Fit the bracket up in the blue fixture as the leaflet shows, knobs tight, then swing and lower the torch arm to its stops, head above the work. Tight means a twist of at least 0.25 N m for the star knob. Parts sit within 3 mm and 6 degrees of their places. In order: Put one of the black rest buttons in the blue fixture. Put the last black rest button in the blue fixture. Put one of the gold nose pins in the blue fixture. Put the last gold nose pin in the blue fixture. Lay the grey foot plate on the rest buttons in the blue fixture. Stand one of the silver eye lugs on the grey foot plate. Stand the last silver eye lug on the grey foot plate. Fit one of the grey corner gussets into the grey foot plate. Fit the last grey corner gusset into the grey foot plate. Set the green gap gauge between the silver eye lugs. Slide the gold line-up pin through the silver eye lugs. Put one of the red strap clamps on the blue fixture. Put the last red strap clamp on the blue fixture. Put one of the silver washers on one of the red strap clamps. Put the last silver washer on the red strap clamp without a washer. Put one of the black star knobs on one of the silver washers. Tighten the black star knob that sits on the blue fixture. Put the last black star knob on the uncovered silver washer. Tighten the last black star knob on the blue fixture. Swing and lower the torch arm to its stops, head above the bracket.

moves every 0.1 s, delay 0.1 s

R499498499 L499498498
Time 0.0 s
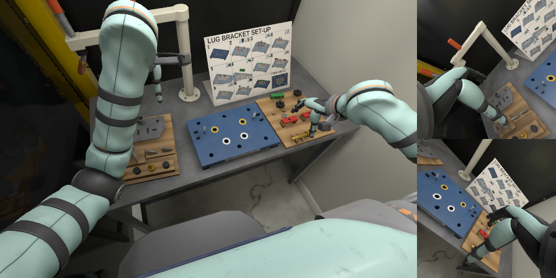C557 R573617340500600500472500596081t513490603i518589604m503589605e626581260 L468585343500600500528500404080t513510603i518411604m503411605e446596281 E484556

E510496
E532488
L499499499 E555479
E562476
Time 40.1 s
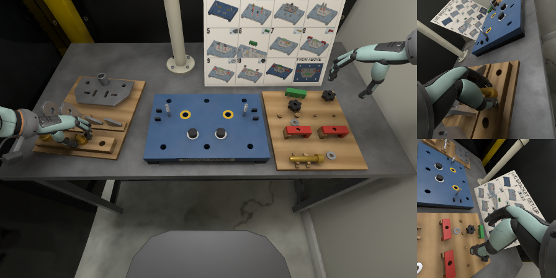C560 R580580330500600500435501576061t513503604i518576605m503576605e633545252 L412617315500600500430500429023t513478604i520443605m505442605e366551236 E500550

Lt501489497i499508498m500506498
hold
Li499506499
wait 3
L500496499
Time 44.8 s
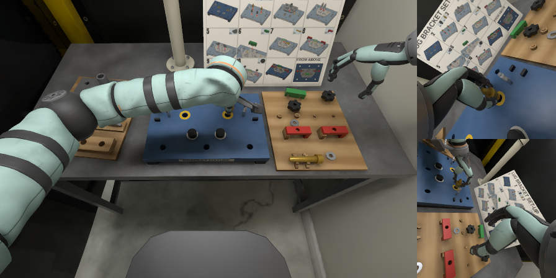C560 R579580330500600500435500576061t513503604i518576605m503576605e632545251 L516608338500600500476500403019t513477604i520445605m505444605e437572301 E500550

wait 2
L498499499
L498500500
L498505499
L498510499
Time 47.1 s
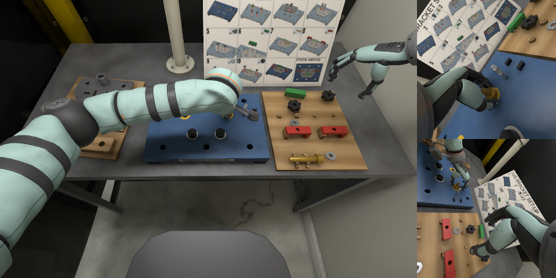C560 R579580330500600500435500576061t513503604i518576605m503576605e632545251 L515615338500600500476500403028t513482605i520441606m505440605e436576300 E500550

hold
hold
hold
L499496499
L499492499
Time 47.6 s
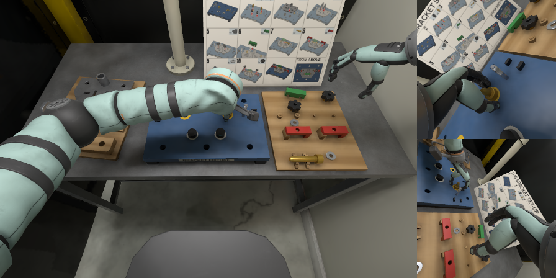C560 R579580330500600500435500576061t513503604i518576605m503576605e632545251 L515615338500600500476500403037t513485605i520436605m505436605e436576300 E500550

L499486499
L499479499
L493471498
L483464496500502500500
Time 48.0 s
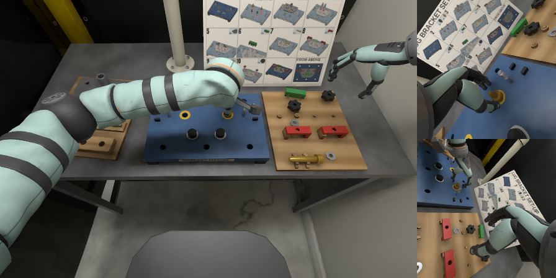C560 R579580330500600500435500576061t513503604i518576605m503576605e632545251 L515608338500600500476500403037t513485605i520436605m505436605e436573301 E500550

L468467494500504500500
L450479492500506500500
L439490490500507500500
L435496489499507500500
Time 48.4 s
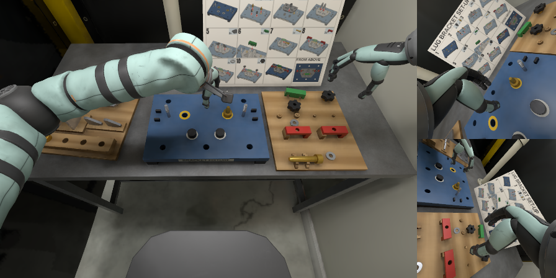C560 R579580330500600500435500576061t513503604i518576605m503576605e632545251 L498597336500600501469501405037t513485605i520436605m505436605e421567300 E500550

L435498489499507500500
L435499489499507501500
L435499489499508501500
L436499489499508500500
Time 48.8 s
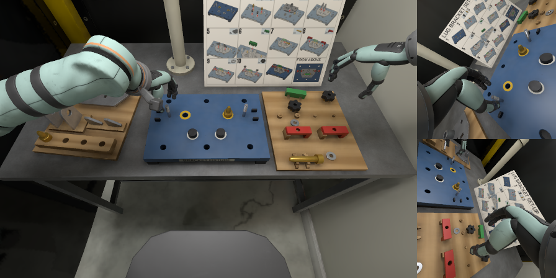C560 R580580330500600500435500576061t513503604i518576605m503576605e633545251 L470596331500600500459500409037t513485605i520436605m505436605e395566286 E500550

L435499490500507500500
L435499490500507501500e463479447
L435499489499507501500e470474447
L436499489499507500500
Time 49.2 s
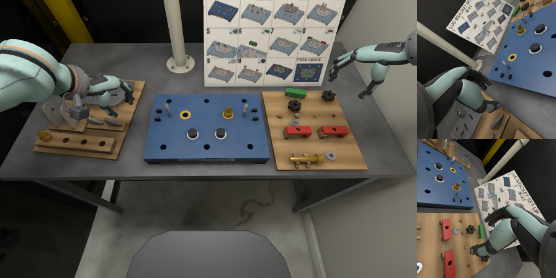C560 R580580330500600500435500576061t513503604i518576605m503576605e633545251 L442596327500600500448500414037t513485605i520436605m505436605e375558262 E500550

L436499489500507500500
L435499489500508501500
L435499490499508501500
L436499490499507500500
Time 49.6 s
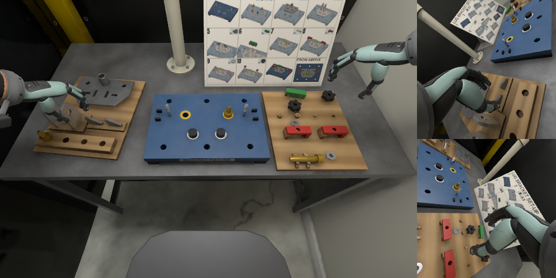C560 R580580330500600500435500576061t513503604i518576605m503576605e633545252 L414596322500600500439500421037t513485605i520436605m505436605e368541241 E500550

L440503490500507500500e501486485
L445510490500506501500e496515488
L458516491500505501500e494528491
L477519494e496524497
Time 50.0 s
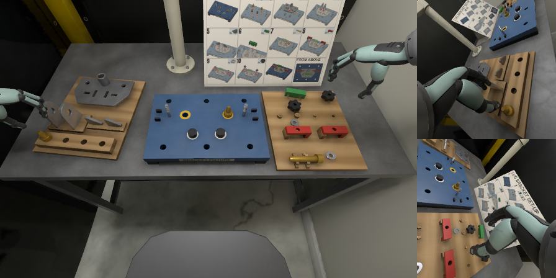C560 R580580330500600500435500576061t513503604i518576605m503576605e633545252 L388599319500600500432501427037t513485605i520436605m505436605e367535234 E500550

L491516496499501501500
L498509497
L501503498
hold
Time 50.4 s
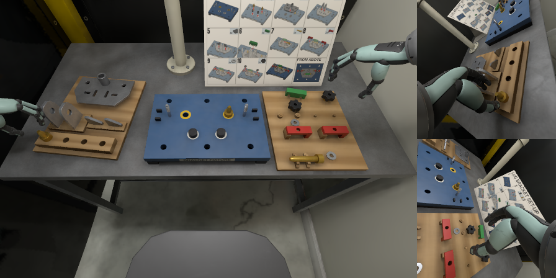C560 R580580330501600500435501576061t513503604i518576605m503576605e633545252 L385605318500600500430500428037t513485605i520436605m505436605e366543233 E500550

hold
hold
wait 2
L502498498
hold
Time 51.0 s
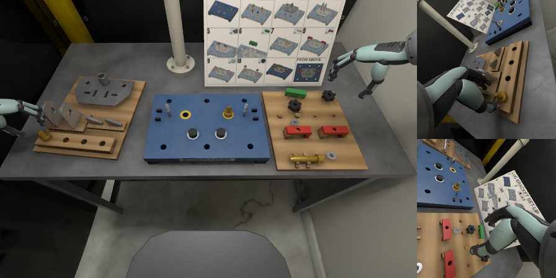C560 R580580330501600500435501576061t513503604i518576605m503576605e633545252 L385606318500600500430500428037t513485605i520436605m505436605e366543233 E500550

hold
hold
L501507499
L501515499
L501518499501500499500
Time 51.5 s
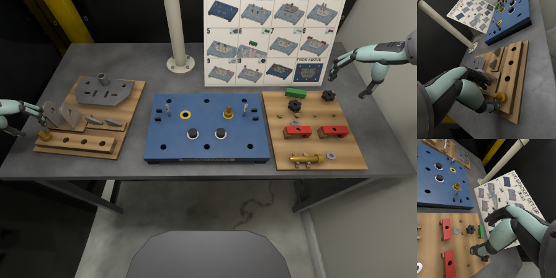C560 R580580330501600500435501576061t513503604i518576605m503576605e633545252 L385607318500600500430499428037t513485605i520436605m505436605e366544233 E500550

L500518499
L500515499
L501511498
L501505498
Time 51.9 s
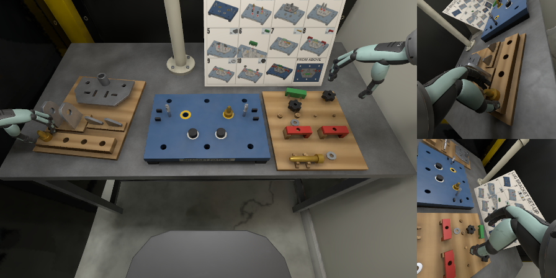C560 R580580330501600500435501576061t513503604i518576605m503576605e633545252 L385615318501600500430501428037t513485605i520436605m505436605e366551233 E500550

hold
L500498499
Lt500497500i500503500m500503500
Lt500491500i500508500m500508500
Lt500493500m500507500
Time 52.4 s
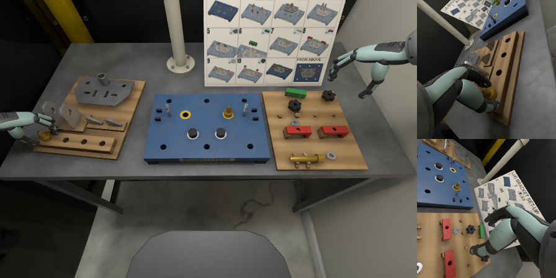C560 R580580330501600500435501576061t513503604i518576605m503576605e633545252 L385617318500600500430500428035t513484605i520437605m505437605e366552233 E500550

Lt500495499i499502499m500502499
Lt500499500i500502500m500502500
Lt500496500i500505500m500505500
Lt499497500i500503500m500504500
Lt499498500i500505500m500499500
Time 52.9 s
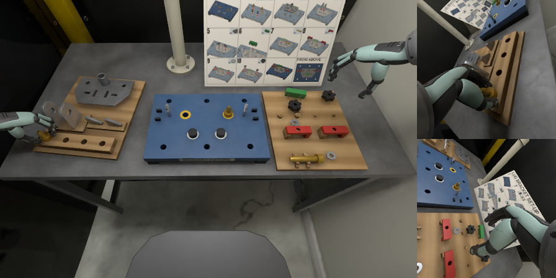C560 R580580330501600500435501576061t513503604i518576605m503576605e633545252 L385617318500600500430501428023t513478604i520443605m505443605e366552233 E500550

Lt500497499i499501499m500501499
Lt501492498i499503499m500503499
Lt501490498i499503499m500505499
L500496499t501493498m500503499
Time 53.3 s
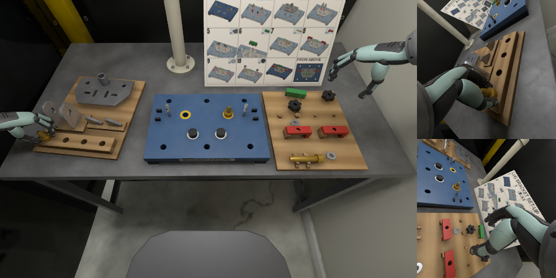C560 R580580330501600500435501576061t513503604i518576605m503576605e633545252 L385617318500600500430500428021t513478604i520444605m505443605e366552233 E500550

L500493499t501493498m500504499
L501488499i500504499
L501484499
L500484499t500492499
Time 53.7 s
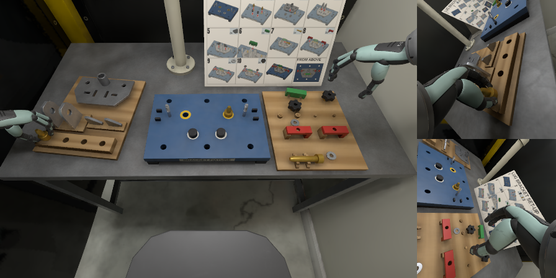C560 R580580330501600500435501576061t513503604i518576605m503576605e633545252 L385615318500600500430501428020t513477604i520444605m506444605e366550233 E500550

L500488498t500491498i499505499
L501492499t501490498m500505498
L500494499t501490497
Lt501489497i499506499m499506498
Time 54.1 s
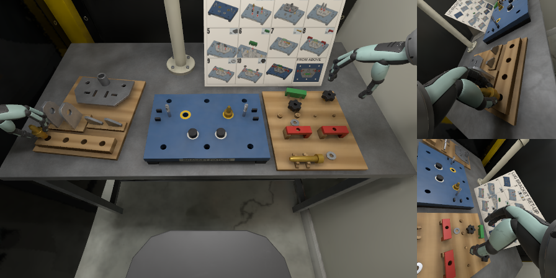C560 R580580330501600500435501576061t513503604i518576605m503576605e633545252 L385610318500600500430500428020t513477604i520445605m506444605e366547233 E500550

hold
hold
L502486499
L505472499e502477502
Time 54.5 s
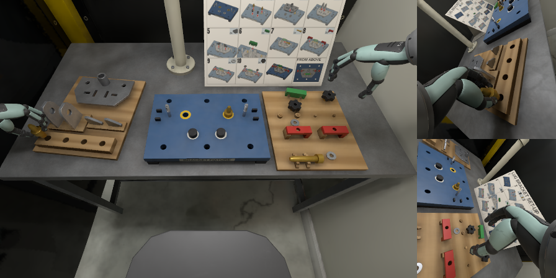C560 R580580330501600500435501576061t513503604i518576605m503576605e633545252 L385610318500600500430500428019t513476604i520445606m505444605e366547233 E500550

L514460501e503472501
L525454503e503479503
L537458505e503486506
L547467507e504489515
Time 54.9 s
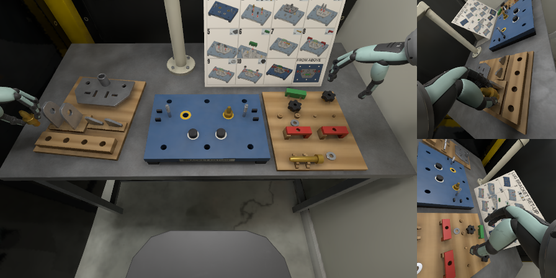C560 R580580331501600500435501576061t513503604i518576605m503576605e633545252 L391595319500600500430500428019t513476604i520445606m505444605e367537233 E500550

L554478509e501507520
L557486510
L559492511
L560496511
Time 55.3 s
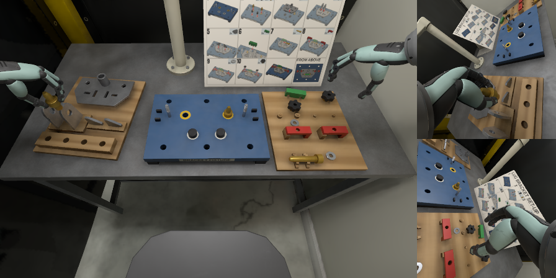C560 R580580331501600500435501576061t513503604i518576605m503576605e633545252 L414585324500600500430500428019t513476604i520445606m505444605e368539241 E500550

L561498511
L561498511
L561499510
L561500510
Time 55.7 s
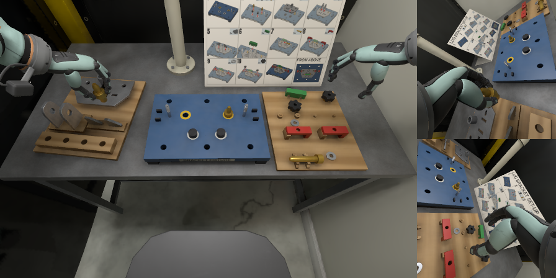C560 R580580330501600500435501576061t513503604i518576605m503576605e633545252 L440584329500600500430500428019t513476604i520445606m505444605e373551261 E500550

L560504510
L558509510
L555519510e540525536
L549529508
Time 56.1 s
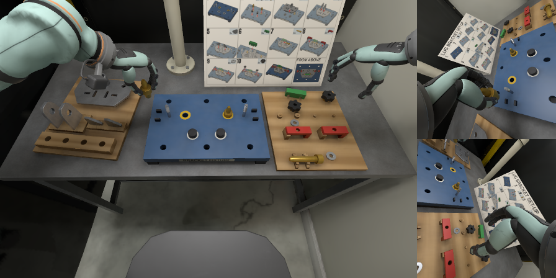C560 R580580330501600500435501576061t513503604i518576605m503576605e633545251 L466586334500600500430500428019t513476604i520445606m505444605e387558281 E500550

L536537505
L523539502
L511531500
L504521499
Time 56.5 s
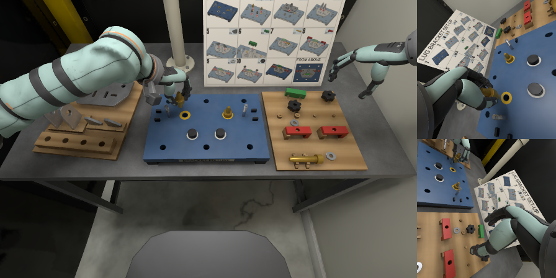C560 R579580330500600500435501576061t513503604i518576605m503576605e633545251 L482602337500600500430500428019t513476604i520445606m505444605e400570288 E500550

L501512499
L500506499
hold
hold
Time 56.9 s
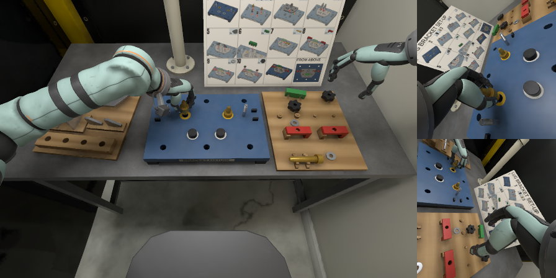C560 R580580330500600500435500576061t513503604i518576605m503576605e633545251 L483608338500600500430500428019t513476604i520445606m505444605e401574288 E500550

hold
hold
hold
L498498499
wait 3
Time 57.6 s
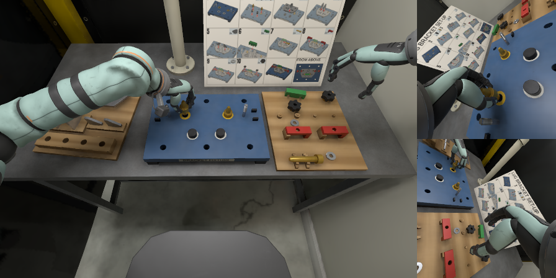C560 R580580330500600500435500576061t513503604i518576605m503576605e633545251 L483609338500600500430500428019t513476604i520445606m505444605e401574287 E500550

L499499498
L499501498
L499506498t499490497i499506498m501505498
L499510499
L499510499
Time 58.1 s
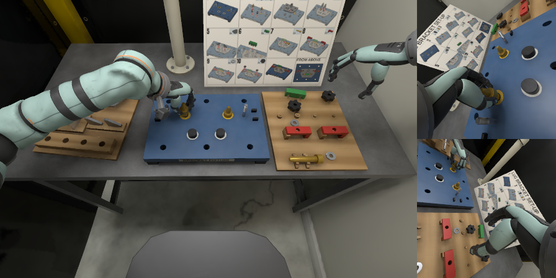C560 R580580330500600500435500576061t513503604i518576605m503576605e633545251 L483611337500600500430500428019t513477604i520445605m505444605e401575287 E500550

L499509499
L499506499
L499503499t502489497
hold
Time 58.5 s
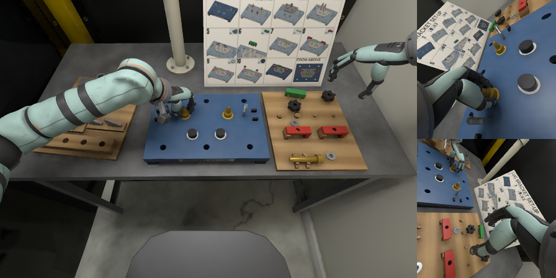C560 R579580330500600500435500576061t513503604i518576605m503576605e633545251 L483615337500600500430500428019t512477604i520446605m506444605e401578286 E500550

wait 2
Lt501495499i499503499m500503499
Lt499500500i500501500m500501500
Lt500501500i500499500m500499500
Lt500502500i500498500m500498500
Lt500502500i500497500m500497500
Lt500503500i500497500m500497500
Lt500506500i500493500m500493500
Lt501506500m500495500
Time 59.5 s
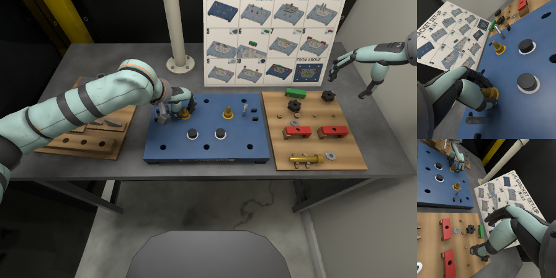C560 R580580330500600500435500576061t513503604i518576605m503576605e633545251 L483615337500600500430500428025t512480604i520442605m506441605e401578286 E500550

hold
Li500498500
hold
hold
L499495499
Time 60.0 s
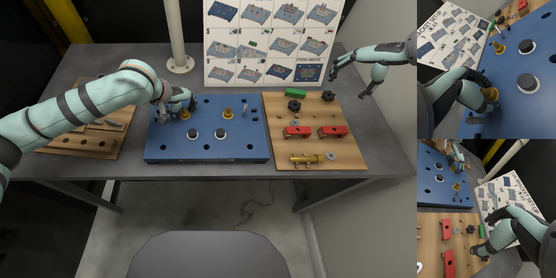C560 R580580330500600500435500576061t513503604i518576605m503576605e633545251 L483615337500600500430500428036t512485604i520436605m506436605e401578286 E500550

L499488499
L500482499
L500480499
L499480499
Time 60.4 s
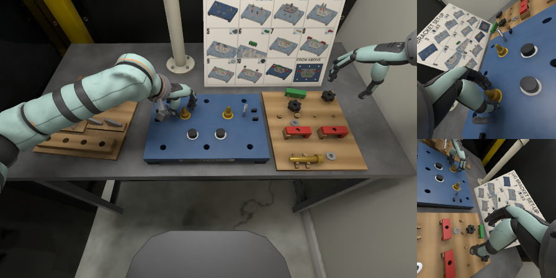C560 R580580330500600500435500576061t513503604i518576605m503576605e633545251 L483611337500600500430501428036t512485604i520436605m506436605e401576287 E500550

L499483499
L499488499
L499494498
L500497499
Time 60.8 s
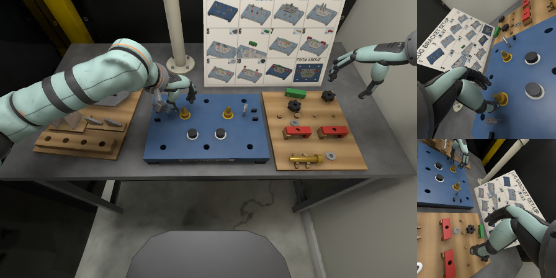C560 R580580330500600500435500576061t513503604i518576605m503576605e633545251 L483604337500600500430500428036t512485604i520436605m506436605e401572288 E500550

hold
hold
B504500500
B516501500
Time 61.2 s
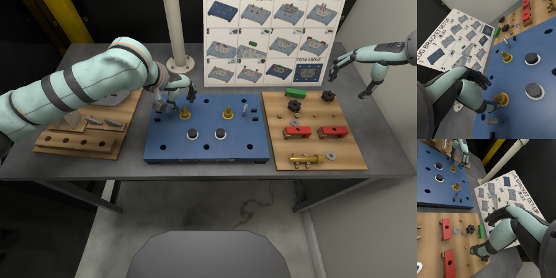C560 R579580330500600500435500576061t513503604i518576605m503576605e633545251 L483604337500600500430500428036t512485604i520436605m506436605e401571288 E500550

B530502501
B539503502
B541503501
B536503501
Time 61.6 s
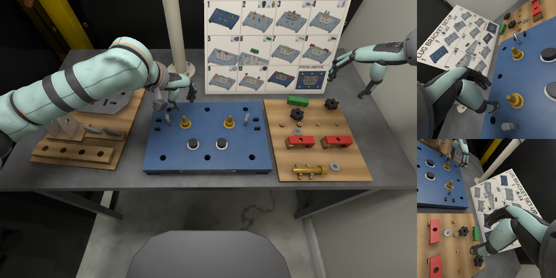C560 R579580331500600500435500576061t513503604i518576605m503576605e632546253 L483604338500600501430501428036t512485604i520436605m506436605e401572290 E500550

B523502501
hold
hold
hold
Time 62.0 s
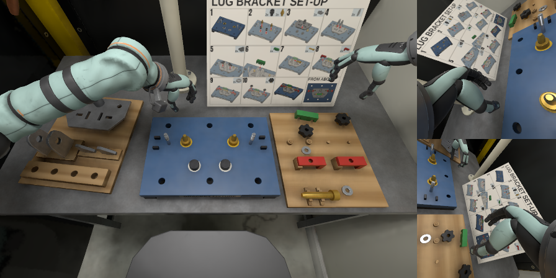C561 R580580329501600499435501576061t513503604i518576605m503576605e633544248 L483604336500600500430500428036t512485604i520436605m506436605e401571285 E500550

hold
hold
hold
hold
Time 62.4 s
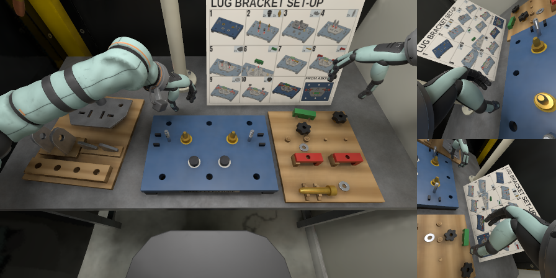C560 R579580331500600500435500576061t513503604i518576605m503576605e633545252 L483604338500600500430500428036t512485604i520436605m506436605e401571289 E500550

hold
hold
hold
L488499503499497500500t500501500i500499500m500499500
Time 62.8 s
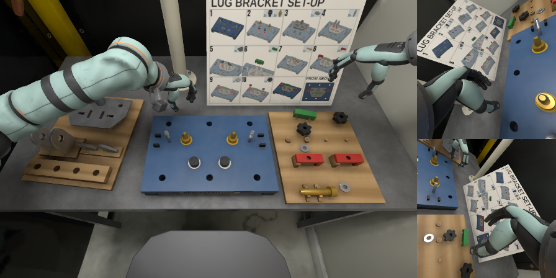C560 R580580330500600500435500576061t513503604i518576605m503576605e633545252 L483604337500600501430501428036t512485604i520436605m506436605e401571289 E500550

L474499506499493501500t500502500i500498500m500498500
L460499509498489502500
L449499511497486502500t500502500i500497500m500498500
L443498513497485502500t500502500m500498500
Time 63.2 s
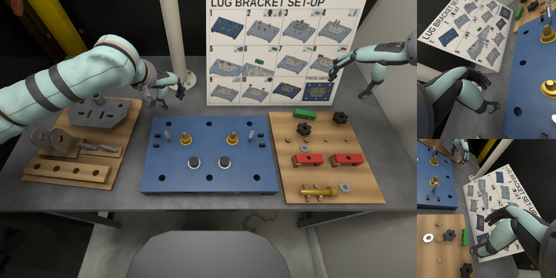C560 R579580330500600500435500576061t513503604i518576605m503576605e633545251 L473604340499600498438498422039t512487604i520435605m506434605e395569285 E500550

L442498513497484502500t500502500i500498500
L442499514497484503500t500503500i500498500m500498500
L442499514496484502500i500498500m500498500
L442499514496484502500t501503500i500497500m500497500
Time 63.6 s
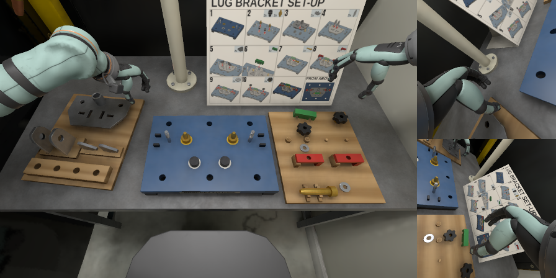C560 R580580330500600500435500576061t513503604i518576605m503576605e633545252 L447604346497600493458492410043t512489604i520433605m506432605e385563277 E500550

L443499513497484502500
L447501512497485501500t500503500i500497500m500497500
L455504510497487501500t500502500
L471508507499492501500
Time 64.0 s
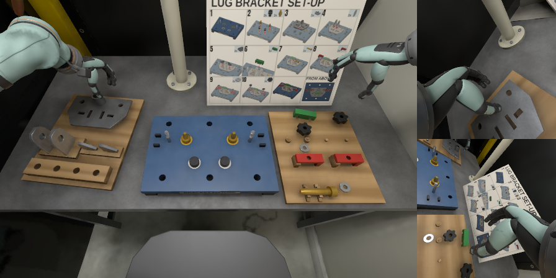C560 R580580330500600500435500576061t513503604i518576605m503576605e633545251 L422605352498599486481486403049t513491604i520430605m506430605e380559272 E500550

L485510503500496501500
L494507500
L498504499
hold
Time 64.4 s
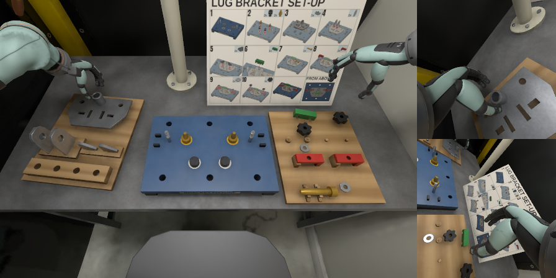C560 R580580330500600500435501576061t513503604i518576605m503576605e633545251 L414609354499599484489484402051t513493604i520428605m506428605e380560271 E500550

hold
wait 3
L501498500
hold
hold
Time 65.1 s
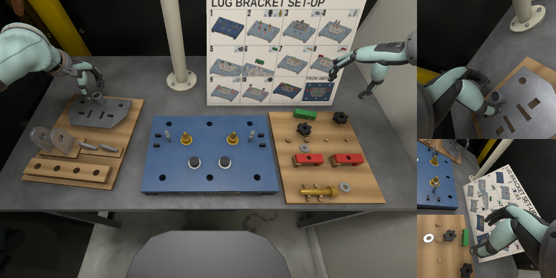C560 R580580330500600500435501576061t513503604i518576605m503576605e633545251 L414609354498599485489485402051t513493604i520428605m506428605e380560271 E500550

hold
L500508499
L500518499
L500520499
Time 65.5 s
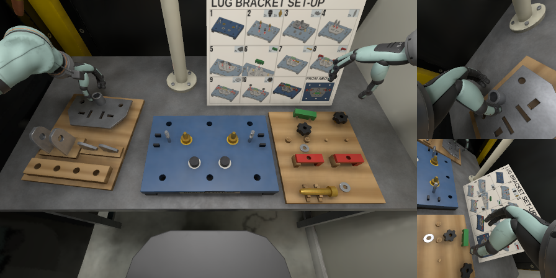C560 R580580330500600500435500576061t513503604i518576605m503576605e633545252 L414612354498599485489485402051t513493604i520428605m506428605e380561271 E500550

L500518499
L501512504
L502505509
L502501512
